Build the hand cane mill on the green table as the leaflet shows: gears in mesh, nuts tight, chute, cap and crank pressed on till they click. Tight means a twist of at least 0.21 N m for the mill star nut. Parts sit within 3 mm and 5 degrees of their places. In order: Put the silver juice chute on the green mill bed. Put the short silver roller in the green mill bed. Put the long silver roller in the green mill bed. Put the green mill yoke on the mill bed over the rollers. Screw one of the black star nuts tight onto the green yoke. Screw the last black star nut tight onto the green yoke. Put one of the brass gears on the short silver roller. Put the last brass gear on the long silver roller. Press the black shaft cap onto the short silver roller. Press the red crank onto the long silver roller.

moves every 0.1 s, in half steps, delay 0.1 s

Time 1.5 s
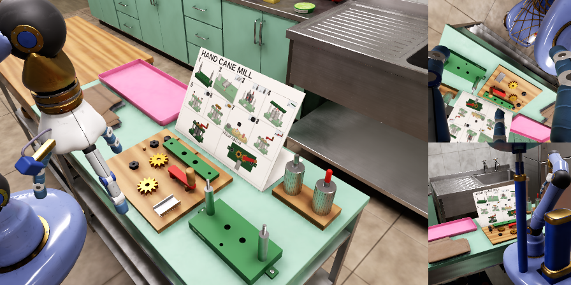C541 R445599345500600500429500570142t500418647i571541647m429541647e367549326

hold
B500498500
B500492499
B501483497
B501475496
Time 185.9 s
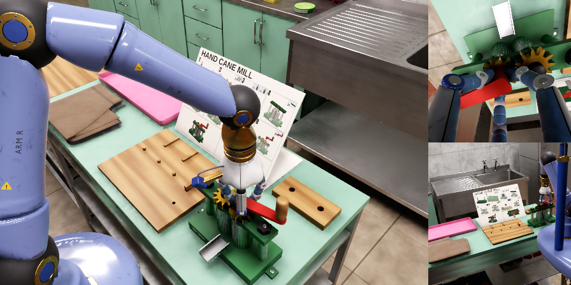C541 R508644366503600500507500600018t500483646i515509645m485509646e438539352

hold
hold
R500500500
hold
hold
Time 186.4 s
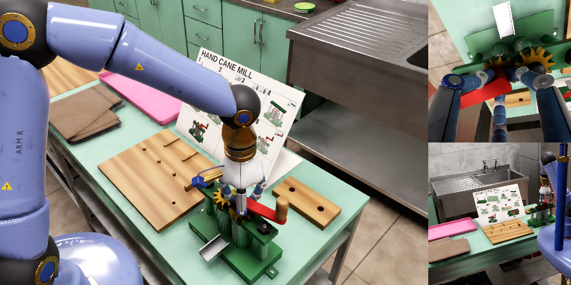C541 R508644366503600500507500600018t500483646i515509646m485509646e437539352

R500498500
R500496500
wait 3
Rt500512494i484492492m517491491
R500498500t500499500i499500500m501500500
Ri501500500m499500500
Rt500499500i501501500m499501500
Rt500499499i501501499m499501499
Rt500498499i502501499m499501499
Rt500491500i508505500m493504500
Rt500490500m492504500
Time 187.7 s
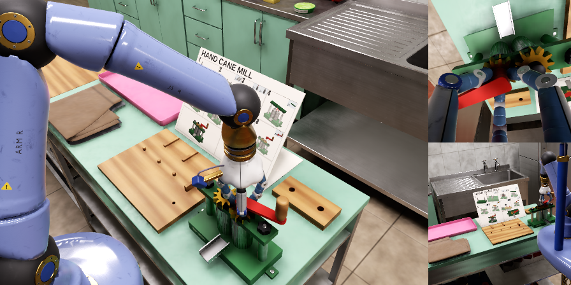C541 R508644366503600500507500600026t500479646i518510646m482511646e437539351

Rt500493501i506504501
hold
R500496500m498501500
R500474500499500502500
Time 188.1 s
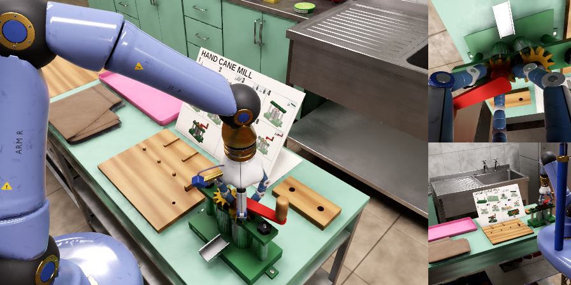C541 R508644366503600500507500600043t500470647i525515646m475514646e437539351

R500450500i501500500
R498432499
R498422499
R494416498
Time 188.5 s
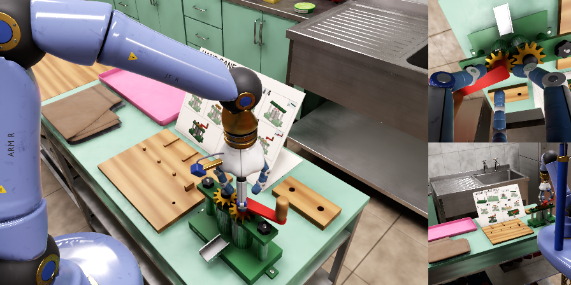C541 R507632366502600500507500600044t500470647i526515647m474515646e434535345

R489414496499500502500
R475416494
R461426489501500503500t500496500i503502500m497502500
R439454481t500491500i508505500m493505500
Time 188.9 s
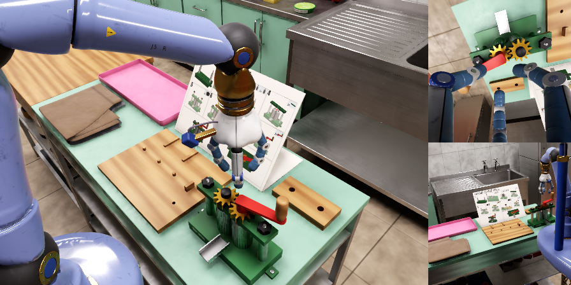C541 R505616366502600500507500600044t500470647i526515647m474515646e430532335

R422486476t500486500i512507500m488507500
R416514474499500504500t500484500i514508500m486508500
R421528477t500486500i513508500m487507500e500506401
R432530481t500491500i509505500m491505500
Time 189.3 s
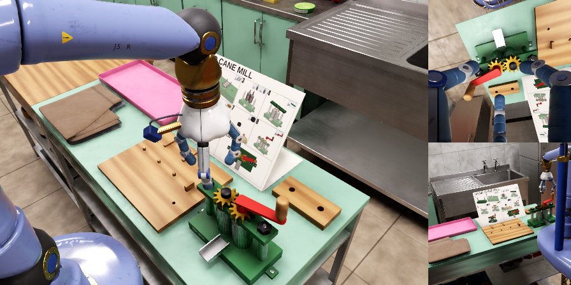C541 R488612360501600501507499600075t500454647i539523647m461523646e427531306

R444526483
R460518488
R475510494
hold
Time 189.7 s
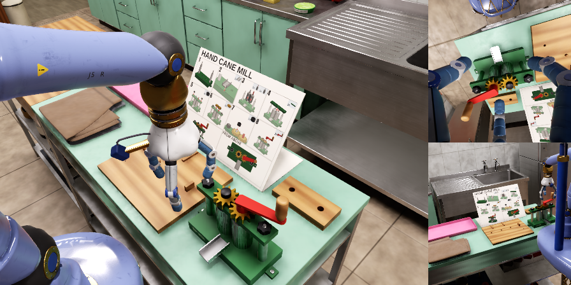C541 R477617358501600500507499600089t500448647i546526647m455526646e426532298

R496502499
hold
R500500500
hold
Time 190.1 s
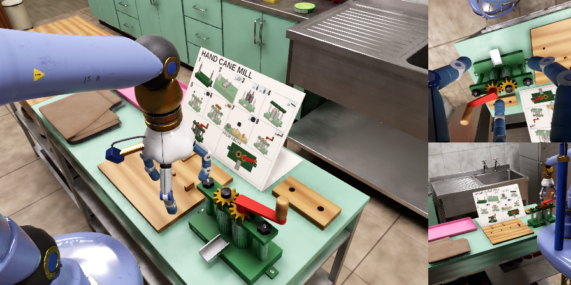C541 R476617357500600500507500600089t500447647i546526647m454526646e426532297

hold
hold
hold
hold
